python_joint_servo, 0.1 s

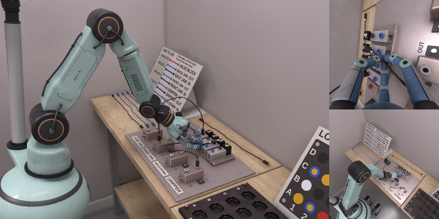R joints 11 22 131 -142 32 -13, 478 -189 56, 58 -46 -67, -52 42 -74, 3, tips 0 -11 148, 8 4 147, -7 5 147. Torso joints 255. Camera -279 -1015 755, 53 73 -44, 81 -59 -2
arm.servo_j([0.198, 0.391, 2.281, -2.480, 0.551, -0.230])
arm.gripper.move(0.003)
arm.move_thumb(0.000, -0.011, 0.148)
arm.move_index(0.008, 0.004, 0.147)
arm.move_middle(-0.007, 0.005, 0.147)
torso.move(0.255)

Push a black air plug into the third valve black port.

arm.servo_j([0.201, 0.348, 2.272, -2.414, 0.497, -0.301])
arm.gripper.move(0.001)
arm.move_thumb(0.000, -0.008, 0.147)
arm.move_index(0.007, 0.004, 0.146)
arm.move_middle(-0.007, 0.004, 0.147)
